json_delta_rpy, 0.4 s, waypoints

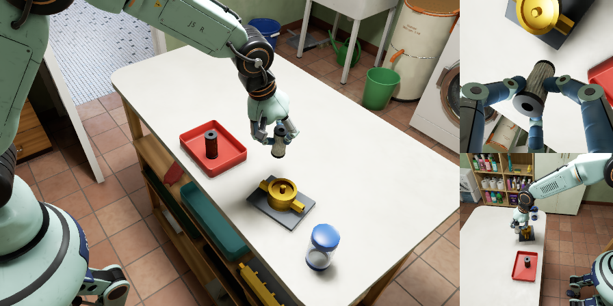R 558 -130 160, 32 -8 -94, -24 96 -16, 27, tips 0 -23 146, 16 9 145, -21 11 146. Camera 137 -587 720, 37 60 -71, 85 -53 -1

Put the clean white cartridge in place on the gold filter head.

{"arm": {"position": {"x": -35.4, "y": -65.8, "z": -16.7}, "rotation": {"roll": -0.1, "pitch": 1.0, "yaw": -5.0}, "grip": 0.09, "thumb": {"thumb_x": 0.0, "thumb_y": 13.8, "thumb_z": -6.2}, "index": {"index_x": -13.5, "index_y": -7.9, "index_z": -7.3}, "middle": {"middle_x": 17.5, "middle_y": -13.5, "middle_z": -10.0}}}
